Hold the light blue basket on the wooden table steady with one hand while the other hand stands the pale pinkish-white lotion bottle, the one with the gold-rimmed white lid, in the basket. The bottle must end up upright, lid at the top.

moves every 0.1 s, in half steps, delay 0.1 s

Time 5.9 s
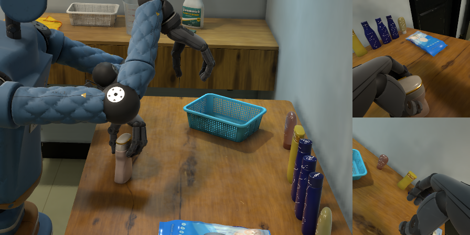C525 R514631616500600500600500499047t517516624i526578625m506579625r484581621e471628556 L470683606484591463408500539029t517478623i525432625m506432625r486434621e465665707

L511416517500498500500t503471491i499517495m500509497r500504499
L523418534500496500500t503473492i499515495m500508497
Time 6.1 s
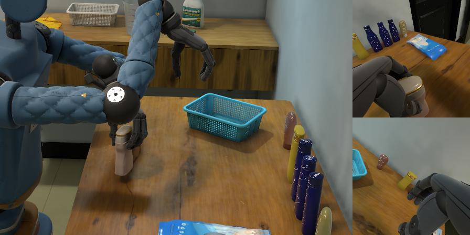C525 R514631616500600500600500499049t517514624i527580625m506580625r484581621e471628556 L471676606484591462408500539029t517478624i525433625m506432625r486435621e466661706

L533432549500494500500t502475493i499514496r500503499
L544452563500494500500t502476493m500507498e493470555
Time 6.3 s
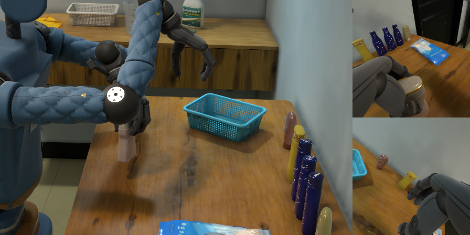C525 R514631616500600500600500499049t517514624i527580625m506580625r484581621e471628556 L473667609485591462407500538029t517478624i525433625m506432625r486435621e468656708

R497500503500498500500 L552472570501494501500t502477494i499513496e484482568
R506508514500490500500e500498500 L553486574500494500500
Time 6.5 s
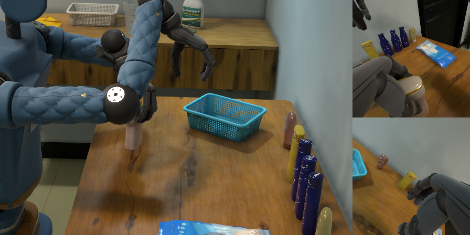C525 R514631616500600500600500499049t517514624i527580625m506580625r484581621e471628556 L478662616486591462406500535029t517478624i525433625m506432625r486434621e467653714

R514518528500482497500e499496493 L554494576500494500500
R522530541501472496500e498494490 L554500576500494500500t502478494r500503499
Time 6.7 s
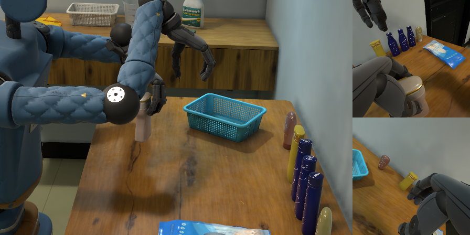C525 R514632617500600500600500503050t517514624i527580625m506580625r484581621e470628556 L484660624486591462406500533029t517478624i525433625m506432625r486434621e464652721

R526536551501464496500e499496496 L554498576501494499500
R527540555503462494500e501504504 L553498574501494499500
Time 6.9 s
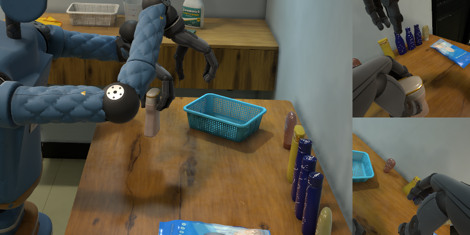C525 R517635622501600500599499513050t517514624i527580625m506580625r484581621e470627555 L491661633487591461405500531029t517478624i525433625m506432625r486434621e461652728

R526542556504462493500e503518511 L553500574500494500500t502476494
R527544555506464491500 L554500576500494500500t503474493i499514496
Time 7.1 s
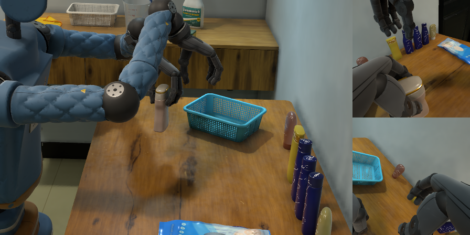C525 R520638626502600500597498523050t517514624i527580625m506580625r484581621e470627555 L495661639488592462404500530029t517478623i525433625m506432625r486434621e458652734

R529542556506464489500 L554498576500494500500t503473492m500508497
R530544555504464487500 L553498574500494500500t503474493
